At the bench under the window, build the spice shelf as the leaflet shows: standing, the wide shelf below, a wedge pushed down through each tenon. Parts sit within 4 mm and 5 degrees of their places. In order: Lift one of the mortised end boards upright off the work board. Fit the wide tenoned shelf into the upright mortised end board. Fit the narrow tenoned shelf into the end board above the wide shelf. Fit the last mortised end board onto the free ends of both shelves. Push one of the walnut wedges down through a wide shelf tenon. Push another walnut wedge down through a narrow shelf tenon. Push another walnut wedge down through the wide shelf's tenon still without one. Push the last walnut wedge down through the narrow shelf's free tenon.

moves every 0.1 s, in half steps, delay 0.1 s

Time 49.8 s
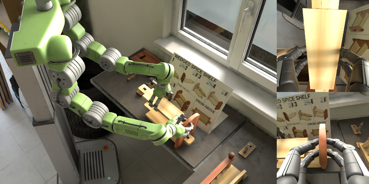C548 R549796459557556560567510426012t518486645i518514645m482514645r482487645e441763452 L520805504495600505573500568078t518547647i518454646m482454646r482547646e453752534

R498500502 L496496502502500500500
R498504502
R498508502
hold
hold
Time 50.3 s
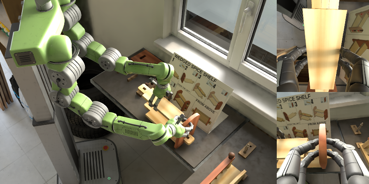C548 R549796460558556560567510426012t518486645i518514645m482514645r482486645e441763452 L520805504495600506573500568078t518547647i518454646m482454646r482547646e453751533

hold
hold
L498496504496500498500
L495492509493500495500
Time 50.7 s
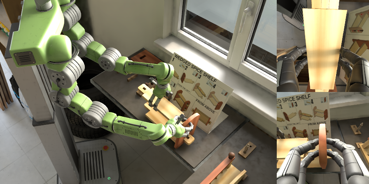C548 R549796460558556560567510426012t518486645i518514645m482514645r482486645e442763452 L520805504495600506573500568078t518547647i518454646m482454646r482547646e453751533

R498508502 L495492511491500493500
L500494504
L502498496
L507498491
